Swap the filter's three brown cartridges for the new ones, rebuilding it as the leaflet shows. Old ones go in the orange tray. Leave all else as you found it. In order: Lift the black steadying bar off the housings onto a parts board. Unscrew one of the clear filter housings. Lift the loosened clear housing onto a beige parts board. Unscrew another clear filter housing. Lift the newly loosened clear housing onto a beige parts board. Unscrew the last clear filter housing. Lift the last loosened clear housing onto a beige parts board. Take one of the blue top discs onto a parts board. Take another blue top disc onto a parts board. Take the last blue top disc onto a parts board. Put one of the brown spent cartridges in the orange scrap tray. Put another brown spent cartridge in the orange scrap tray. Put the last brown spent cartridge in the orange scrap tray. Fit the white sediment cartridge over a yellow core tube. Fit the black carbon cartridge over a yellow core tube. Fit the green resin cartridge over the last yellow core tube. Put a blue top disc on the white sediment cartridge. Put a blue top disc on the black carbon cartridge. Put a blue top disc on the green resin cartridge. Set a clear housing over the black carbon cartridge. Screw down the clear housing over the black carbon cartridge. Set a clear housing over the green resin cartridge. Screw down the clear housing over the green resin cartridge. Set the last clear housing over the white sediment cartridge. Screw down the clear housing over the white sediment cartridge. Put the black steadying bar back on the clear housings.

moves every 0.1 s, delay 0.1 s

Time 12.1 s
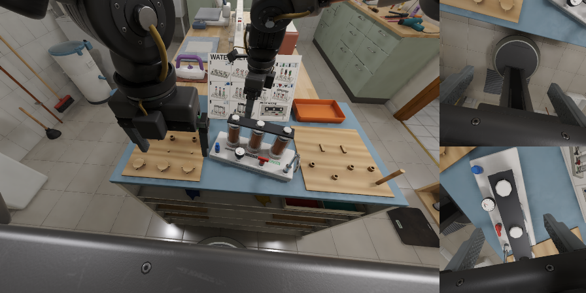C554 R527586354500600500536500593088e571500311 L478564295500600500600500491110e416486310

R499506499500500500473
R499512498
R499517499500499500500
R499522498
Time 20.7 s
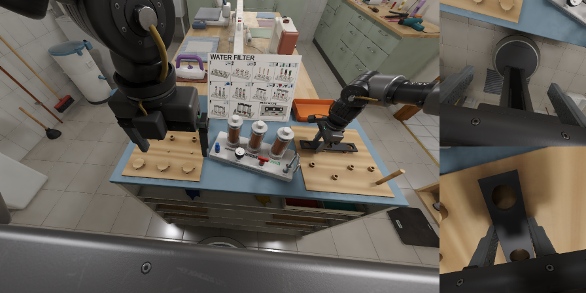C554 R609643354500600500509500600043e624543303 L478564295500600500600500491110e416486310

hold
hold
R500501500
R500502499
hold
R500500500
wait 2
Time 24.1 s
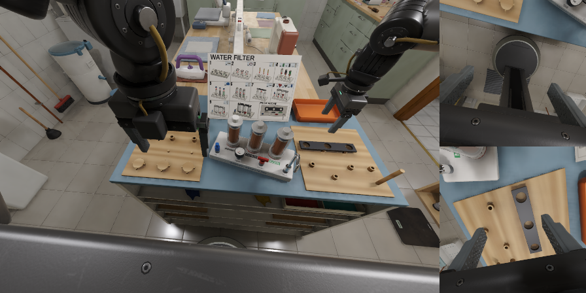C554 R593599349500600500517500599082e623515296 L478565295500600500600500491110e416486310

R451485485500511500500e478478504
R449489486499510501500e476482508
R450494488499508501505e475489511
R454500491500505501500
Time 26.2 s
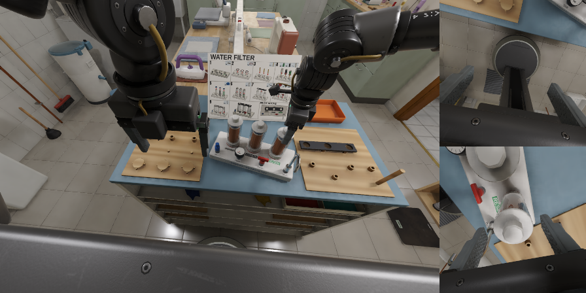C554 R558606341500600500535500594079e605514308 L478564295500600500600500491110e416486310

R501519500
R500513500
R500509500
R500504500
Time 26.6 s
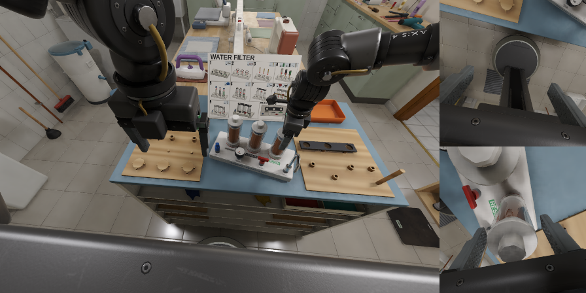C554 R558614341500600500535500594079e605519310 L478564295500600500600500491110e416486310

hold
hold
R500500500500500500460
R500500500500500500460
R500500500500500500460
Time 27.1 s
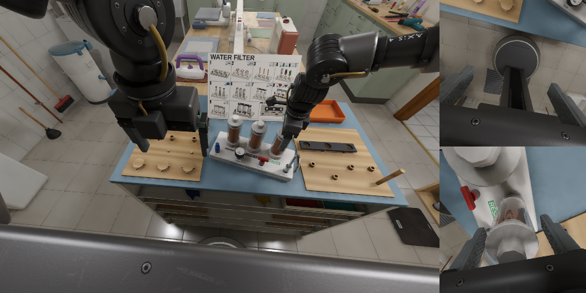C554 R558615341500600500535500594079e605520310 L478564295500600500600500491110e416486310

R500500500500500500460
R500499500500500500460
R500499500500500500490
R500499500500500500490
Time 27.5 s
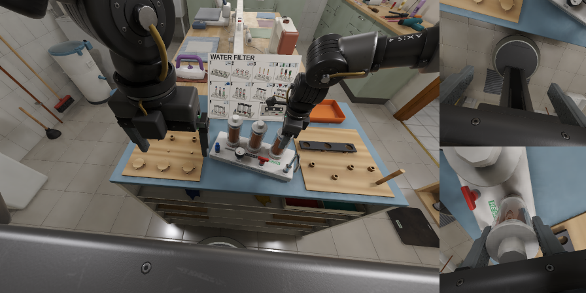C554 R558615341500600500535500594057e605520311 L478564295500600500600500491110e416486310

R500499500500500500490
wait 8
R500498500
R500496500
R500495500
R500493500
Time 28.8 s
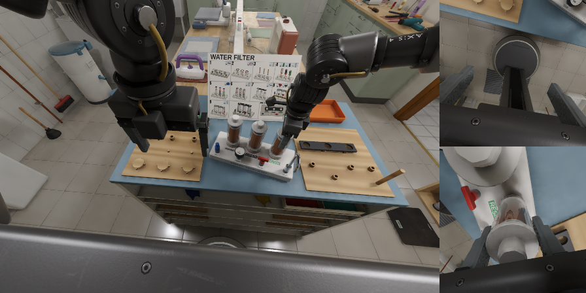C554 R558615341500600500535500594057e605520310 L478564295500600500600500491110e416486310

R500500500
hold
hold
hold
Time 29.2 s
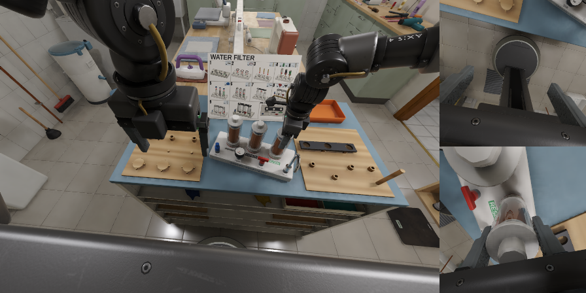C554 R558615341500600500535500594057e605520311 L478564295500600500600500491110e416486310

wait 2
R500499500
hold
R500498501
R500497501
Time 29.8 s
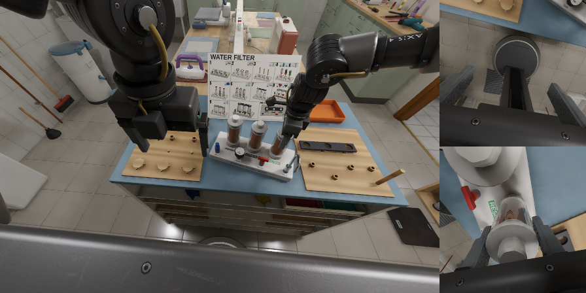C554 R558615341500600500535500594057e605520311 L478564295500600500600500491110e416486310

R500496500
hold
R500495500
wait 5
R500495500
hold
hold
R500494500
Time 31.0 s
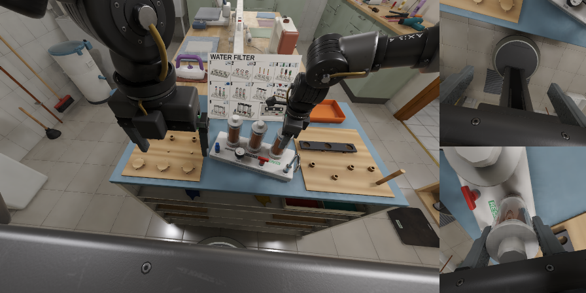C554 R558615341500600500534500594057e605520310 L478564295500600500600500491110e416486309

hold
R500493500
R500492500
R500491499
R499490499
hold
R499490499
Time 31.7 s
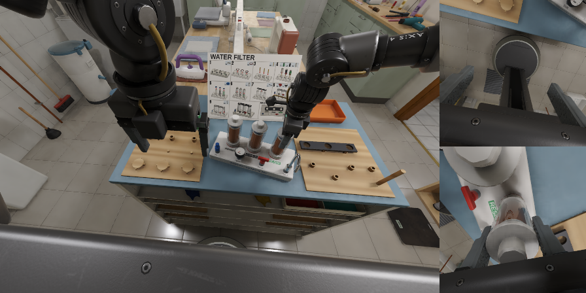C554 R558615341500600500534500594057e605520310 L478564295500600500600500491110e416486309

hold
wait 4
R500492498
R500493498
R500494498
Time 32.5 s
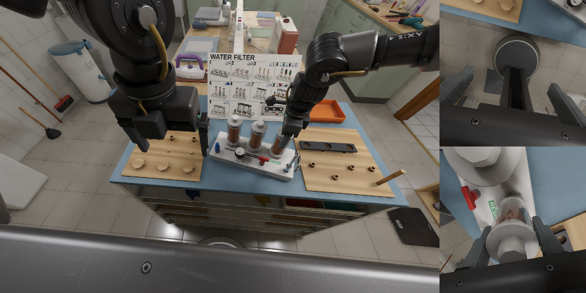C554 R558615341501600500534500594057e605519310 L478564295500600500600500491110e416486309

R500495499
R500497499
R499498499
R499499499
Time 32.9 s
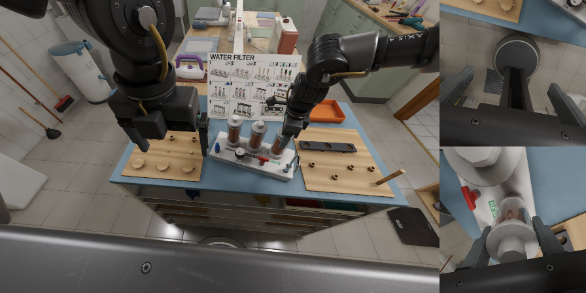C554 R558615341500600500534500594057e605520310 L478564295500600500600500491110e416486309

R499500499
hold
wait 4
R500500499500498500500
R500500499500496500500
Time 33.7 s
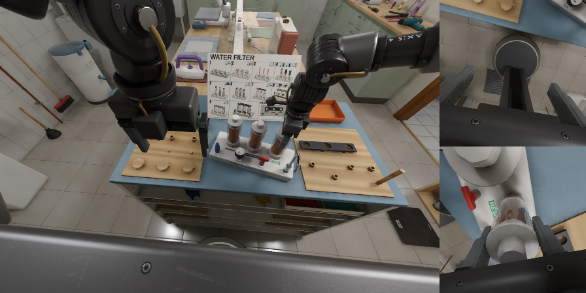C554 R558615341500600500534500594057e605520310 L478565295500600500600500491110e416486310

R500500499500494500500
R500500499500494500500
R500500499500495500500
hold
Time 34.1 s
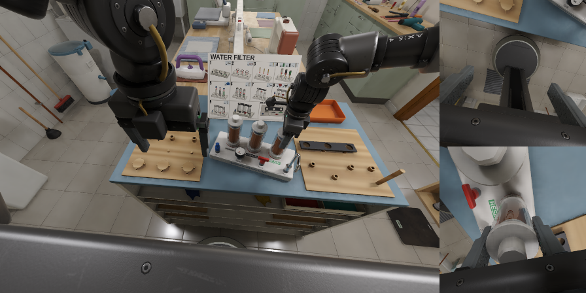C554 R558615341500600500530500596057e605520310 L478564295500600500600500491110e416486310

R500500499500498500500
R500500499500498500500
R500500499500498500500
R500500499500497500500
